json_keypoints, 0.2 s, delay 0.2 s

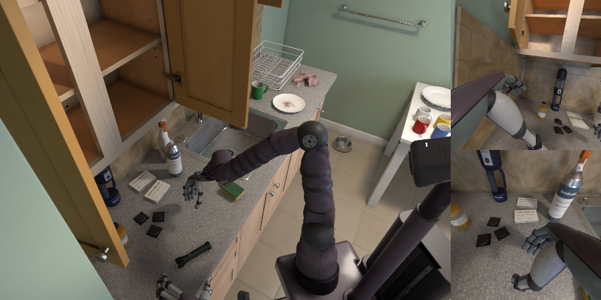R 454 -514 1014, 32 41 -85, 41 -87 -27, 55, tips 15 7 139, 21 77 141, 4 77 141, -12 78 136, -28 80 121. L 532 -109 1198, 11 -84 -53, -88 16 -44, 114, tips 15 24 137, 21 -109 141, 4 -109 140, -13 -110 136, -28 -111 118. Camera 528 279 2095, -19 -69 -70, -97 25 1
{"right": {"points": [415.8, -563.2, 1116.4, 438.9, -480.8, 1024.3, 469.5, -546.3, 1004.0], "thumb": [15.3, 6.9, 139.5], "index": [20.8, 77.3, 140.9], "middle": [3.6, 76.9, 140.7], "ring": [-12.4, 77.8, 136.1], "little": [-27.7, 80.4, 120.6]}, "left": {"points": [518.2, -8.1, 1261.5, 472.7, -98.1, 1168.1, 591.2, -119.5, 1227.4], "thumb": [15.1, 24.4, 137.4], "index": [21.0, -109.3, 140.6], "middle": [4.0, -109.3, 140.5], "ring": [-12.5, -110.0, 135.9], "little": [-28.0, -111.1, 118.1]}}

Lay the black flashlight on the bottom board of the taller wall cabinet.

{"right": {"points": [460.7, -492.3, 1103.4, 471.1, -411.8, 1007.2, 498.5, -479.5, 984.0], "thumb": [15.4, 6.7, 139.5], "index": [20.8, 78.3, 140.9], "middle": [3.7, 77.7, 140.7], "ring": [-12.4, 78.0, 136.1], "little": [-27.7, 81.1, 120.6]}, "left": {"points": [537.1, -56.4, 1206.8, 489.5, -141.2, 1109.7, 602.5, -173.0, 1174.7]}}
